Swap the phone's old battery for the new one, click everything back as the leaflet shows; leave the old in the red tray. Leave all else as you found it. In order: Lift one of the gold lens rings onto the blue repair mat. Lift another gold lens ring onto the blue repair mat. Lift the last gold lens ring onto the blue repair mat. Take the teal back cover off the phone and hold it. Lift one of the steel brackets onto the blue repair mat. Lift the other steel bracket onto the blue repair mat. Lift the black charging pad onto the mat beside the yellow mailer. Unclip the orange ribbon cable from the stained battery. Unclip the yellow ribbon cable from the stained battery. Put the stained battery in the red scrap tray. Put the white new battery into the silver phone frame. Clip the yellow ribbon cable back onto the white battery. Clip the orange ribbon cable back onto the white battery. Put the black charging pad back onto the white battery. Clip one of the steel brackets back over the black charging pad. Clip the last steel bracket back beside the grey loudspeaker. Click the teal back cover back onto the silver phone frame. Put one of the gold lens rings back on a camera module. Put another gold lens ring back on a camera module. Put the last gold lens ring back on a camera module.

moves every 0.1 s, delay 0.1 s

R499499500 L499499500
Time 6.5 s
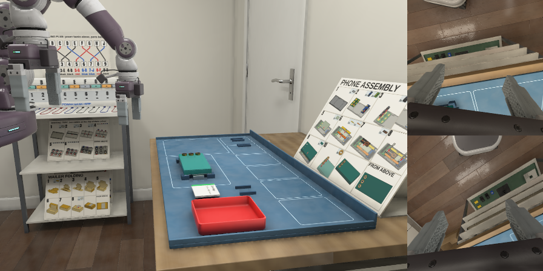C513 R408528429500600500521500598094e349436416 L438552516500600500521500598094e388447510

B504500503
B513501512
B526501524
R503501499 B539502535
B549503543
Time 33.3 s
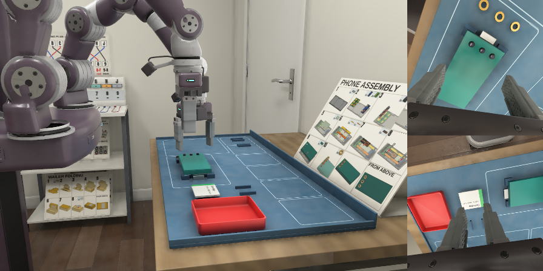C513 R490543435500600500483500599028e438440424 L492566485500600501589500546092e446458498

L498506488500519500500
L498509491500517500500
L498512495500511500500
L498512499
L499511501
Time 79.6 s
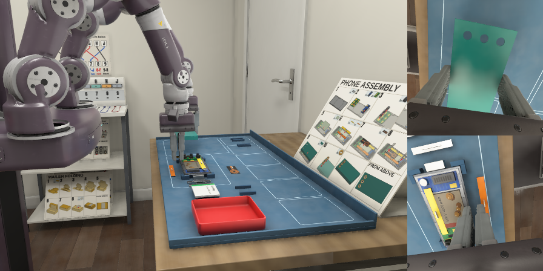C513 R481572476500600500401500484009e450456451 L481567537500600500599500516075e440455525

R522499503
R521499503
R521499503
R520500503
R514503502
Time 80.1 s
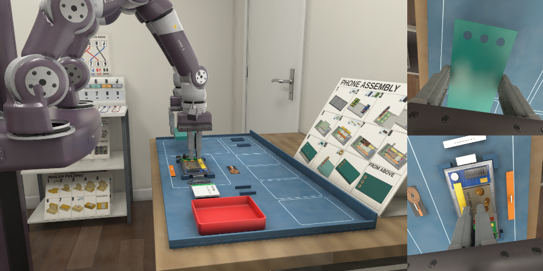C513 R493572478500600500401500484009e457460452 L481567537500600500599500516075e440455525

R509506501
R504504500
hold
hold
R499501500
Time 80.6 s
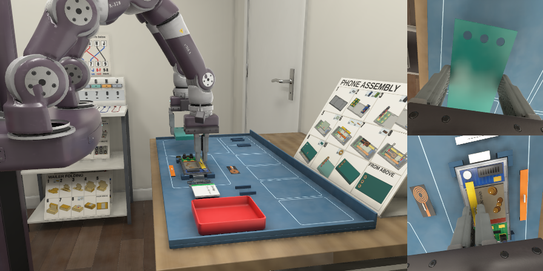C513 R496574478500600500401500484009e460463452 L481567537500600500599500516075e440455525

R500502500
R500503500500499500500
R499503500
R499503499
R499502499
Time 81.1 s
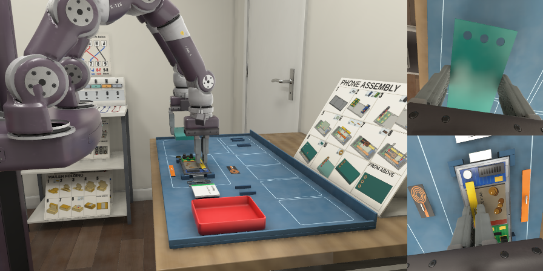C513 R497576479500600500401500483009e460464453 L481567537500600500599500516075e440455525

hold
hold
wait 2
R500500499500501500491
hold
R499500499500500500500
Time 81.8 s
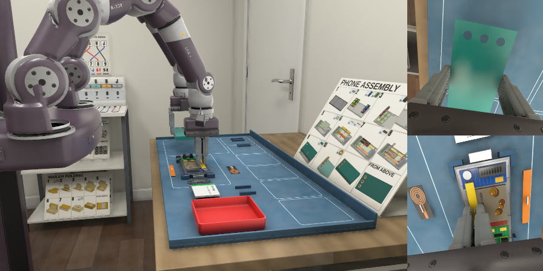C513 R496576478500600500401500484001e461465453 L481567537500600500599500516075e440455525

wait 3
R500499499
R499498499
hold
R500497499
R500496499
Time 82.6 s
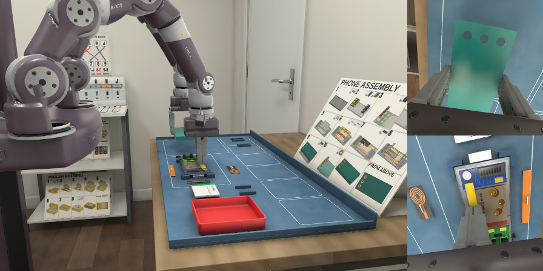C513 R497576478500600500401500483000e460465453 L481567537500600500599500516075e440455525

R499495499
R499497499
R499497499
hold
R499498500
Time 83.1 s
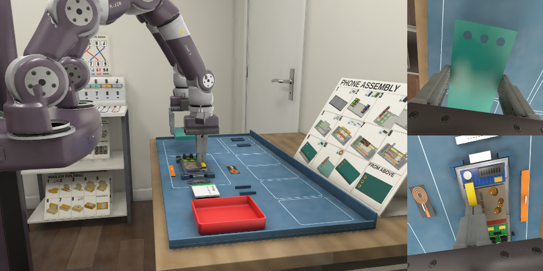C513 R497575478500600500401500483000e460464453 L481567537500600500599500516075e440455525

hold
hold
hold
R505497500
R511495501
R518496503
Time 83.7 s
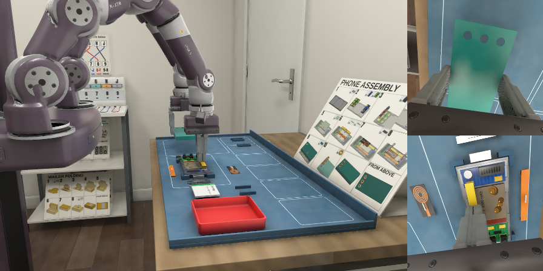C513 R497574479500600500401500483000e460464453 L481567537500600500599500516075e440455525

R522499504
R520504503
R516509503
R509513501
R503513499
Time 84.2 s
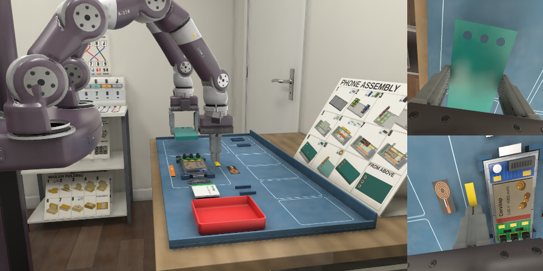C513 R507575481500600499401499483000e466469454 L481567537500600500599500516075e440455525

R500508499
R499502499
hold
hold
hold
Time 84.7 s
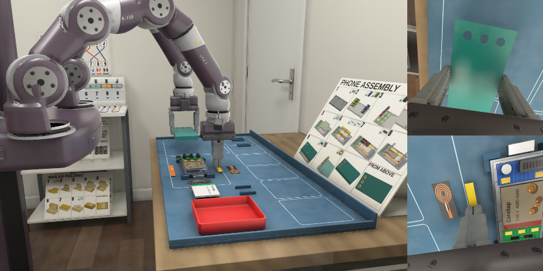C513 R508579480500600500401500483000e467472454 L481567537500600500599500516075e440455525

R499500499
hold
R498501499
hold
R499501499
R499501499
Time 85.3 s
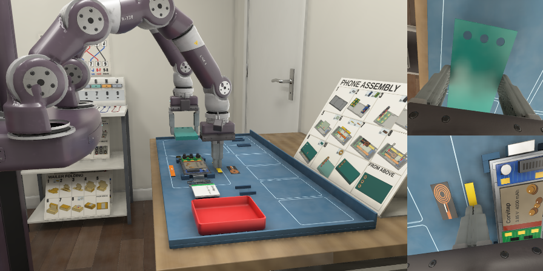C513 R508580480500600500401500483000e467472454 L481567537500600500599500516075e440455525

R499501499
R499501499
R499499499
hold
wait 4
R499499499500500500514
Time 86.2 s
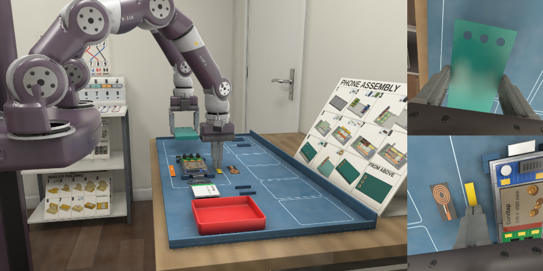C513 R508580480500600500401500483000e467473454 L481567537500600500599500516075e440455525

R499499499500500500509
hold
hold
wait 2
R499494500
R499489500500500500504
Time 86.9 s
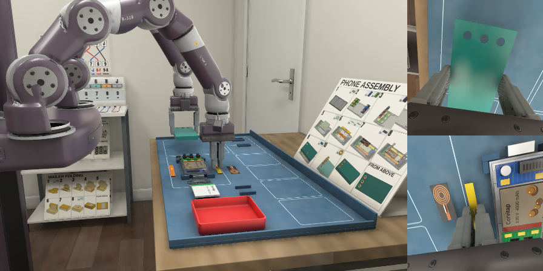C513 R508580480500600500401500483009e467472454 L481567537500600500599500516075e440455525

R499485500
R498484500500500500515
R492486499
R486491497500500500513
R482495496
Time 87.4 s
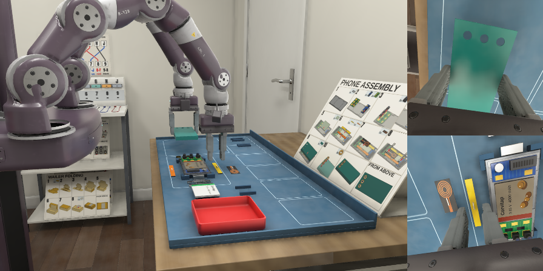C513 R506573480500600500401500483037e463466453 L481567537500600500599500516075e440455525

R480497495500500500513
R480498495
R480499495500500500513
R481500495
R484501496500500500503
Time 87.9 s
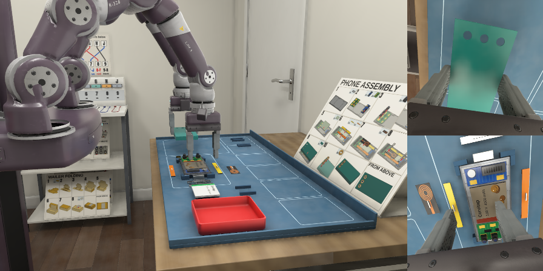C513 R497572478501600500401501483065e459462452 L481567537500600500599500516075e440455525

R488505497
R492507498
R496505499
hold
hold
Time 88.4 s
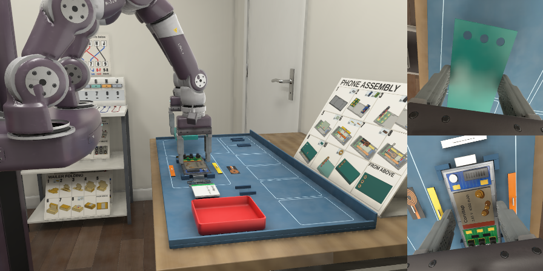C513 R491575477501600500401501483068e457462452 L481567537500600500599500516075e440455525

R499499499
hold
R499501499
R500502499500500500503
R500503499
R499504499500500500494
R498504499
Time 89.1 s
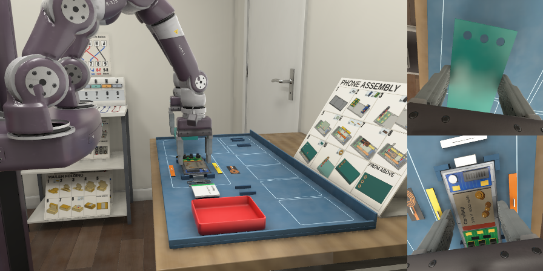C513 R492576477500600499401500483070e458463453 L481567537500600500599500516075e440455525

R498502500
R499501500
hold
hold
hold
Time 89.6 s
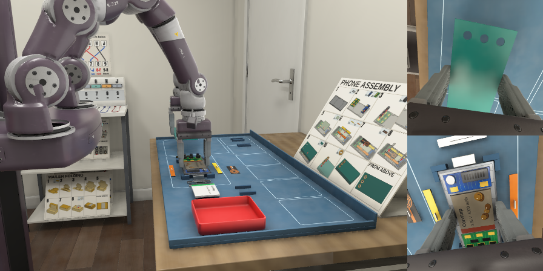C513 R491578477500600499401500483065e458464453 L481567537500600500599500516075e440455525

R500499499500499500500
R500499499500499500494
hold
R500499500500500500494
hold
hold
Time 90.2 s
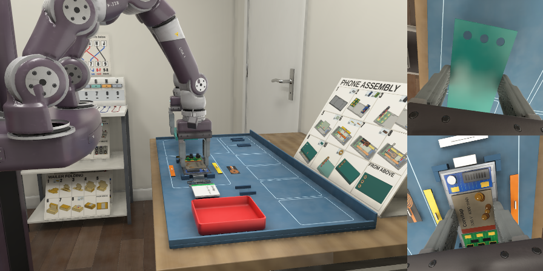C513 R491578477500600499402500483057e458464453 L481567537500600500599500516075e440455525

hold
R500499499501500500494
R500498499
hold
R500497500
R500496500
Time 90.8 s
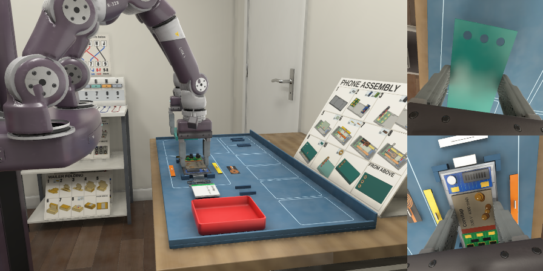C513 R491577477500600500401500483057e459464453 L481567537500600500599500516075e440455525

R500495500
R499496499
R499497499
R499498499
hold
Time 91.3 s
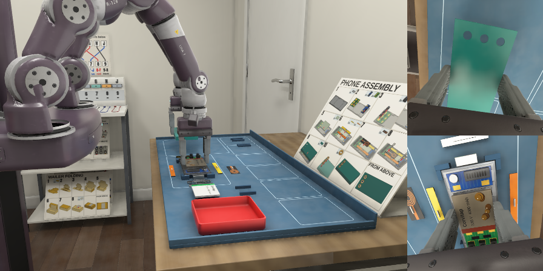C513 R492576477500600500401500483057e458463452 L481567537500600500599500516075e440455525

hold
R499492498
R499486495
R501487488
R504492481
R505496476
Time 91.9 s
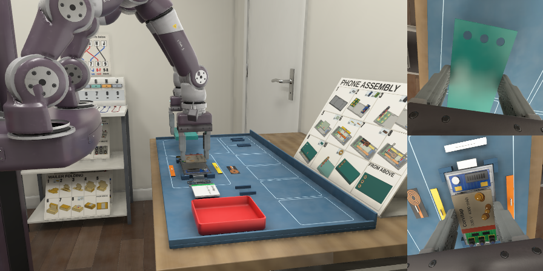C513 R492571474500600500401500483057e457459449 L481567537500600500599500516075e440455525

R505498473
R506499471
R506500469
R507499467
R507499465
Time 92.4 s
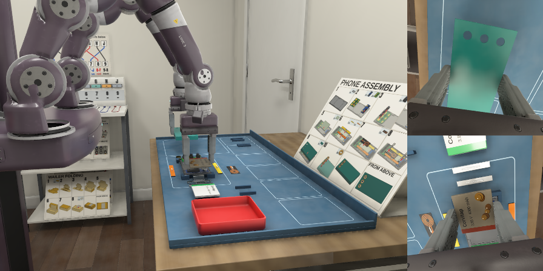C513 R496571459500600501401500483057e459457440 L481567537500600500599500516075e440455525

R507499464
R507499464
R507499464
R506499463
R506498463
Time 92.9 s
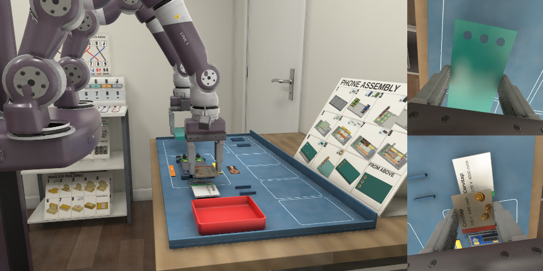C513 R500571440500600501402500483057e461456429 L481567537500600500599500516075e440455525

R506497463
R507498464
R508500464
R508500465
R507500466
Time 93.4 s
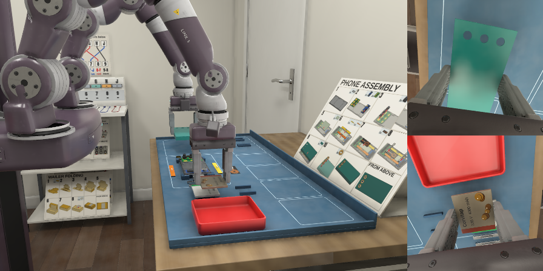C513 R503571423500600501401500483057e462457421 L481567537500600500599500516075e440455525

R507499467
R507499468
R507499471
R508501474
R506508481
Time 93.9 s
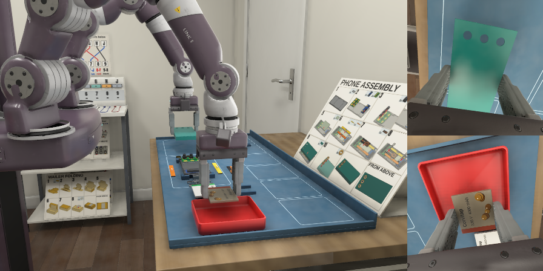C513 R507571406500600501401500483057e465458411 L481567537500600500599500516075e440455525

R502515488
R500518495
R499516498
R499509500
hold
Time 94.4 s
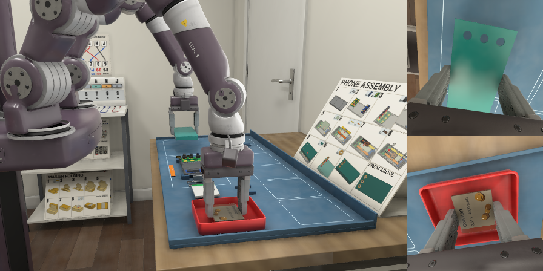C513 R509578400500600500401500483057e469464408 L481567537500600500599500516075e440455525

hold
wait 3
R499499501
hold
R499499501
hold
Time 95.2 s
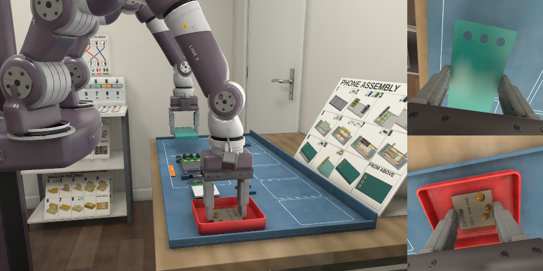C513 R509579400500600500401500483057e469465408 L481567537500600500599500516075e440455525

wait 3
R499500500
R499501500
hold
R499500500
R499501501
hold
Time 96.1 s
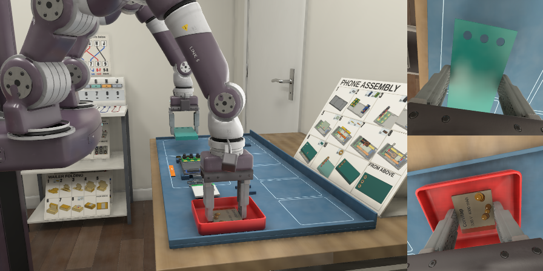C513 R509580400500600500401500483057e470465408 L481567537500600500599500516075e440455525

R499499500
hold
R499499500
hold
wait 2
R499499500500500500514
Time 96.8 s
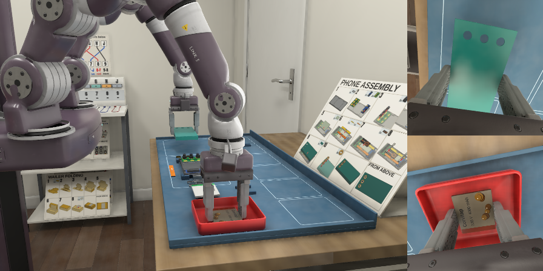C513 R509580400500600500401500483057e470465408 L481567537500600500599500516075e440455525

R499499500500500500512
hold
hold
hold
hold
R498493501
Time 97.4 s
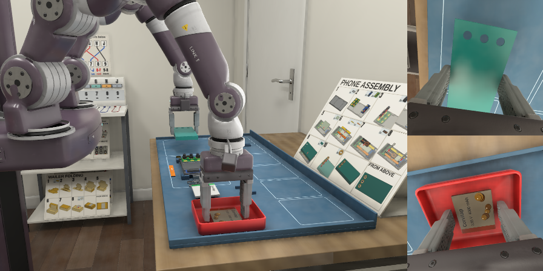C513 R509580400500600500401500483069e470465408 L481567537500600500599500516075e440455525

R498487501
R498482502
R497480505
R495485512
R493491520
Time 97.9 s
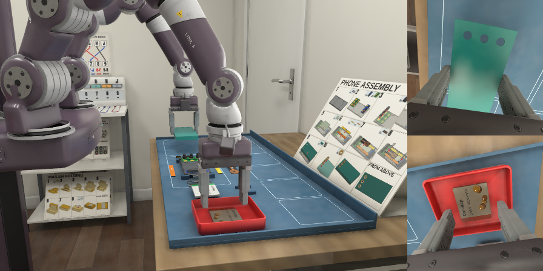C513 R508572403500600500401500483069e465459410 L481567537500600500599500516075e440455525

R491496526500500500500
R491499528
R491500527
R491500526
R491498526
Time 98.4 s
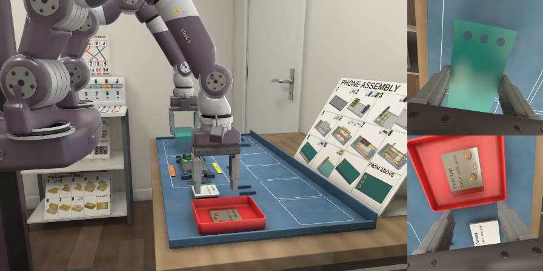C513 R503571417500600499401500483069e463457418 L481567537500600500599500516075e440455525

R492497526
R491499526
R491500524
R492504521
R494509516
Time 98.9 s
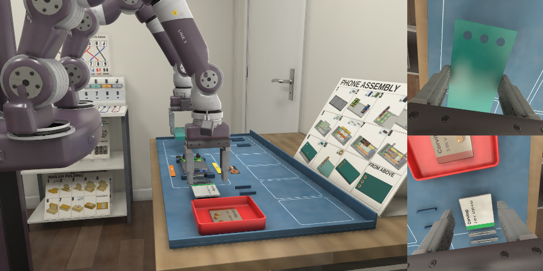C513 R499572430500600499401500483069e461456425 L481567537500600500599500516075e440455525

R496512509
R499512502
R500508499
hold
hold
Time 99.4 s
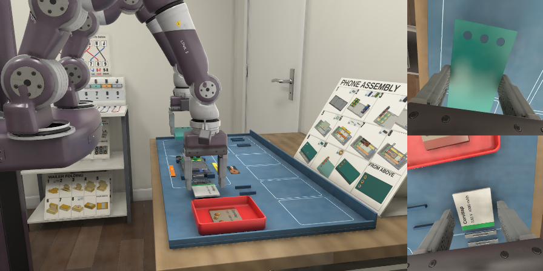C513 R499577432500600500401500483069e463459427 L481567537500600500599500516075e440455525

R499499500
R499500500500500500497
R499502500
R499503500
R499504500
R498504500
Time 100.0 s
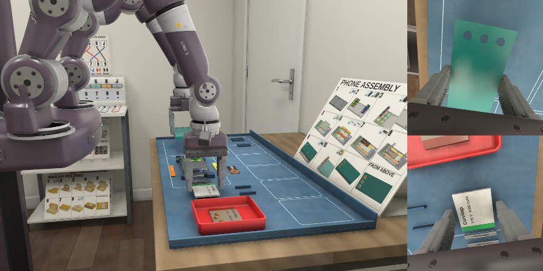C513 R499578432500600500401500483066e464460427 L481567537500600500599500516075e440455525

R498503500
R498501500500500499503
hold
R499499499500500500495
hold
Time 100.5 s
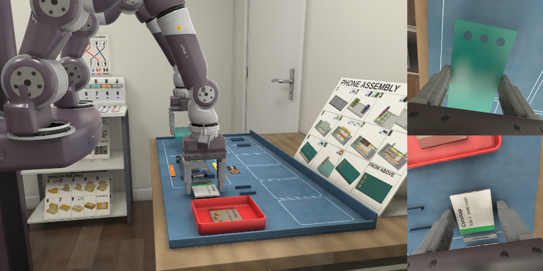C513 R498579432501600500401501483069e464461427 L481567537500600500599500516075e440455525

R500499500
hold
hold
hold
hold
R500499500500500500494
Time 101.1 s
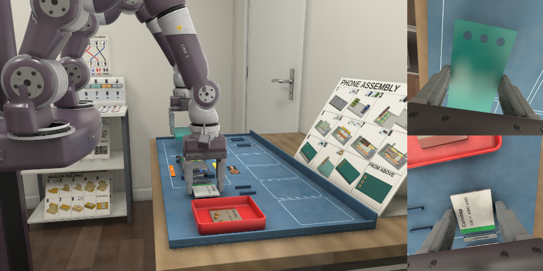C513 R499579432500600500401500483064e465461427 L481567537500600500599500516075e440455525

hold
R500499500500500500494
hold
R499499500500500500494
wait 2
R499492499
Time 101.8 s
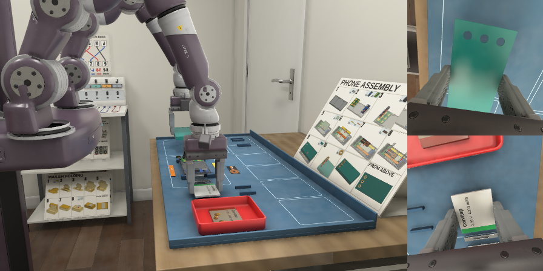C513 R499579433500600500401500483057e465461427 L481567537500600500599500516075e440455525

R499485500
R498483506
R498486513
R496492519500500500500
R495497523
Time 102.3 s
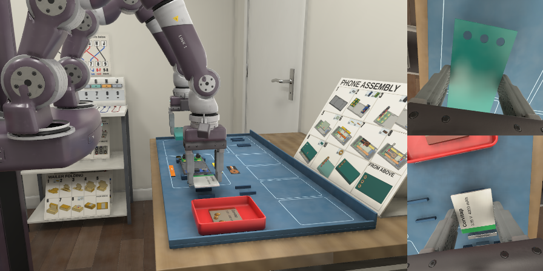C513 R498573435500600499401500483057e461457428 L481567537500600500599500516075e440455525

R494499526
R495499528
R496498530
R495498530
R494499530
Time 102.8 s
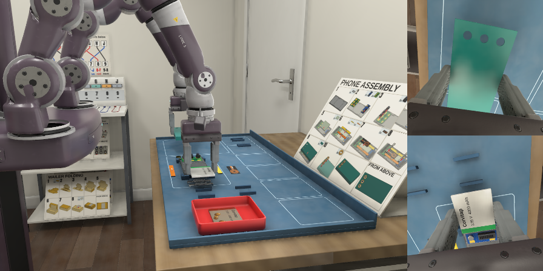C513 R496572449500600499401500483057e459457436 L481567537500600500599500516075e440455525

R493499530
R493498530
R493498528
R493499527
R494500526
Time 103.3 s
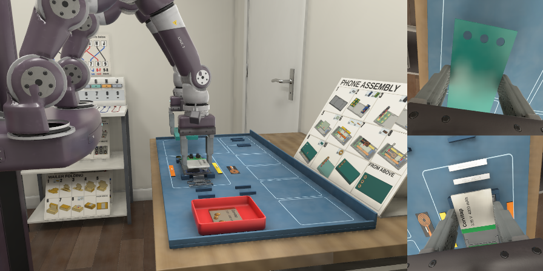C513 R493572465500600499401500483057e457458445 L481567537500600500599500516075e440455525

R495500524
R495502521
R497506514
R499510508
R499508503
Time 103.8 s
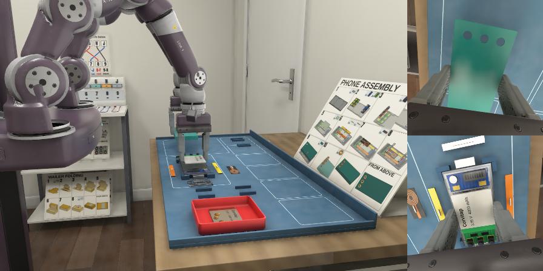C513 R491574477500600499401500483057e457462452 L481567537500600500599500516075e440455525

hold
hold
hold
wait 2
R500499498
hold
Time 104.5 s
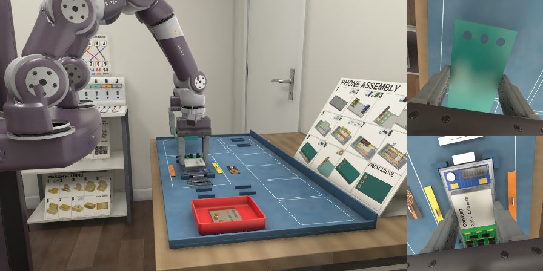C513 R491576478500600500401500483057e457463453 L481567537500600500599500516075e440455525

hold
hold
R499500499
R500502499
R500502499
R500502499
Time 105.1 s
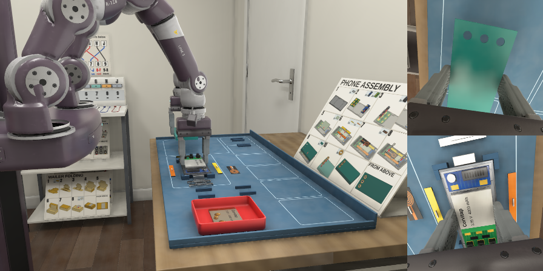C513 R491576478500600500401500483057e458463453 L481567537500600500599500516075e440455525

hold
hold
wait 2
R500500499
R499501499500501500500
R499501498
